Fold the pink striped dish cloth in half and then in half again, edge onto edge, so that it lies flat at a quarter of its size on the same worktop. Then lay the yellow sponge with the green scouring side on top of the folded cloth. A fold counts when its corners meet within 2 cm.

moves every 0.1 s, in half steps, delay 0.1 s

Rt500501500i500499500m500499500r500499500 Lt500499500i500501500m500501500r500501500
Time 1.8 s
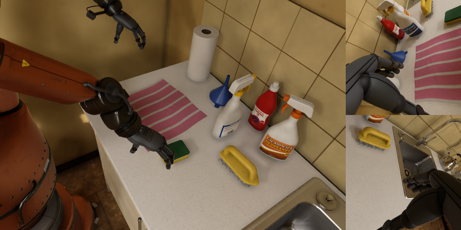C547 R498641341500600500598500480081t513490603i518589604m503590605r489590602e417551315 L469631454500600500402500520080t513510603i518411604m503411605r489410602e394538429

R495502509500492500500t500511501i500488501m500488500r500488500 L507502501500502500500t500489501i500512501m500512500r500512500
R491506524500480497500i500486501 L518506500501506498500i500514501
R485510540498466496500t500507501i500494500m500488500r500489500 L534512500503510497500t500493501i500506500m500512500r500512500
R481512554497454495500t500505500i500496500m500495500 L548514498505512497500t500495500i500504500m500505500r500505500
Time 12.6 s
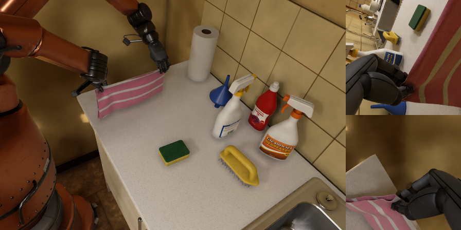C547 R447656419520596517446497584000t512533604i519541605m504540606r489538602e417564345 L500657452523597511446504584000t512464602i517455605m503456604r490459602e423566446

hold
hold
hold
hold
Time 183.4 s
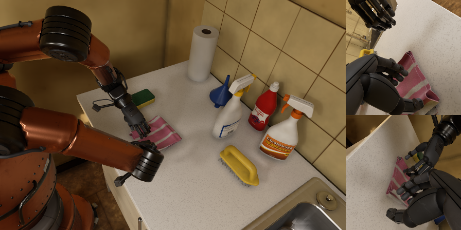C547 R494674357523596512467496594026t513520604i517559605m504558605r489559602e437583313 L482684394517598505429509569044t513489604i517432605m503432605r489432603e449577372

L504516498497500497500
L504518498
L504516495
L505514491503500503500
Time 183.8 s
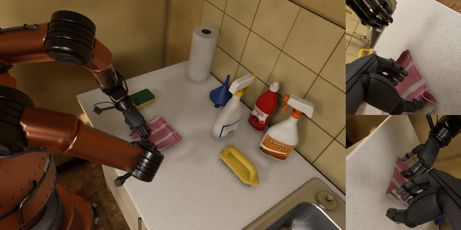C547 R494674357523596512467496594026t513520604i517559605m504558605r489559602e437583313 L483687394518598504429510569044t513489604i517432605m503432605r489432603e450580372

L505514491506500505500
L502516494508500506500
L503514497508500506500
L501512498
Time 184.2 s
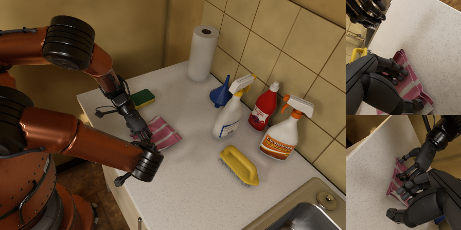C547 R494674357523596512467496594026t513520604i517559605m504558605r489559602e437583313 L484690392514599509428504570045t512490604i517432605m503432605r489432603e450581369

hold
Lt502498501
hold
Lt502500501i501496501m500497500r500498500
L499510504500502500500
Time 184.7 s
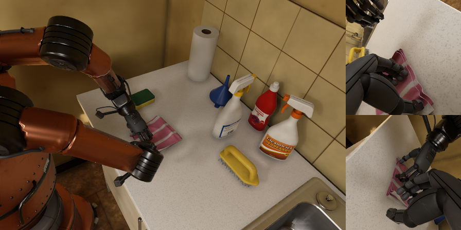C547 R494674357524596512467496594026t513520604i517559605m504558605r489559602e437583313 L484690392513599510428503570045t512490604i517433605m503432605r489431603e449581369

L496512507t502504500i501492500m500495500r500495500
L496512507499502502500t502505500
L495512509t502507500i500493499
L496512507500502500500t502508500i500495500
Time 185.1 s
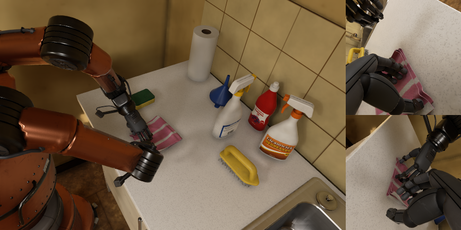C547 R494674357523596512467496594026t513520604i517559605m504558605r489559602e437583313 L484690392513599510429502571050t512490604i518427605m503427605r489427603e450581369

Lt502509500
Lt502509500
Lt502510500i500499500
Rt500494500i500506500m500506500r500506500 L498510506t502512500i500498500m500498500r500498500
R504500508505502504500m500507500r500507500 L496502507t502513500e503506500
R507500516511504506500t500494500i500505500 L498492506499500502500
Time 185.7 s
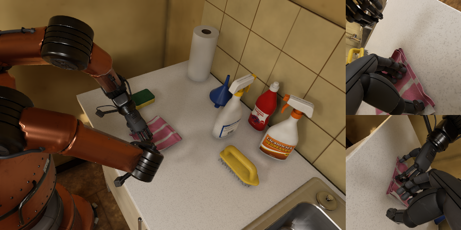C547 R494674357523596512467496594028t513519604i518560605m503560605r489560602e437583313 L484690393513599510430502571055t513493604i518424605m503427605r489426603e450581369

R510504526516508508500t500497500 L503482505497502503500t501507499i500499500
R507506535522510511500 L508474506496504502500t499494500i500503500m500502500r500505500
R505508538524510512500 L517470514495508503500t499481500i500508500m500505500
R505512535522510511500 L525470523494510508500t499494500i500504500r500503500
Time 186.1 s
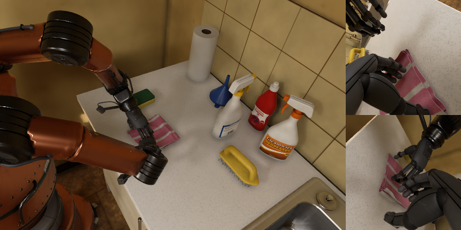C547 R496675363518596522472483595039t513513604i518565605m503565605r489566602e439589313 L484687394511599508431502572065t514502604i518423605m503425605r489426603e449579371

R503514537522510511500 L531476531495510509500t499489500i500511500m500512500r500511500
R502512538524510512500 L537484533495508509500t499490500i500512500m500512500r500512500e512508533
R500514534524510512500 L537492533494508508500i500512500m500512500r500512499e517520532
R499518530524510509500 L536500532494510508500t500490500i500513500m500511500r500509499
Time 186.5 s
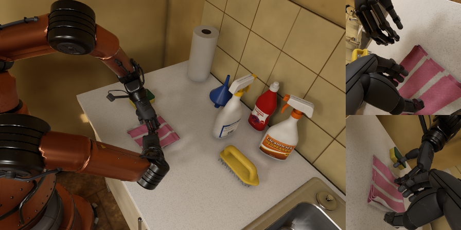C547 R496678373511591539483463591039t513513604i518565605m503565605r489566602e442601312 L492681401505600503436501577035t512485605i518437606m503439605r489439603e452578380

R499520523519508508500 L528508526495508506500t500490500i500506500m500505500
R500518513515506507500 L514514517496506505500t500496500i500506500m500505500r500505500
R499510504 L506510508t500496500
Lt500496499i500505499
